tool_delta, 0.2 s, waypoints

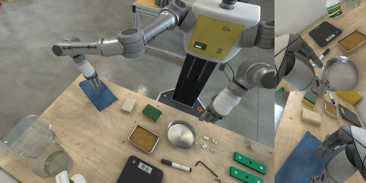R -241 681 568, 0 100 0, 64 0 -77, 49, tips 13 18 134, 25 83 135, 6 84 135, -11 84 132. L 283 565 303, -14 99 10, 63 0 78, 17, tips 15 -28 134, 16 -74 136, 7 -47 80, -11 -43 71. Camera 759, 1 80 60, 100 -1 0

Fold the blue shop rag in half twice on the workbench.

R500500505500500500499t500500500r500500500 L500500500t500500500i500500500m500500500r500500500
